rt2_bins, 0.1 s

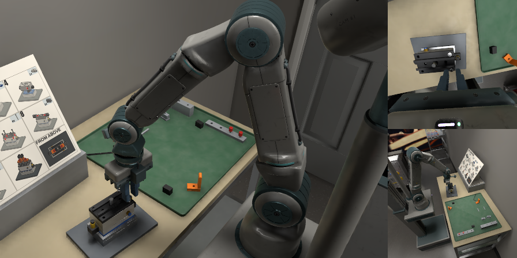R 395 130 134, 0 -2 -100, -15 -99 2, 16. Base. Camera -101 662 922, 41 -67 -62, -81 -58 8

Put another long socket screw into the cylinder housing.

0 134 117 139 128 128 128 198 128 128 128
